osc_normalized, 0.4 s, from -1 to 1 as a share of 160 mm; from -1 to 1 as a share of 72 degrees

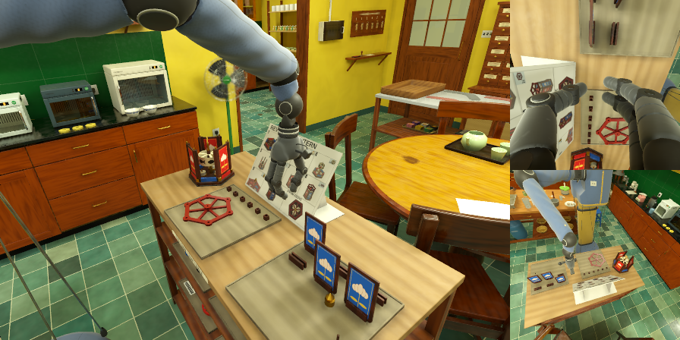R 856 -493 199, -2 -1 -100, -100 3 2, 27, tips 0 -25 177, 15 24 178, -15 24 178. Base. Camera 307 -1088 679, 52 72 -45, 80 -60 -5

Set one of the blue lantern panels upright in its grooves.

[0.045, -0.558, -0.055, -0.006, -0.005, 0.009, 0.64, 0.000, 0.000, 0.000, 0.000, 0.000, 0.000, 0.000, 0.000, 0.000, 0.000, 0.000, 0.000]
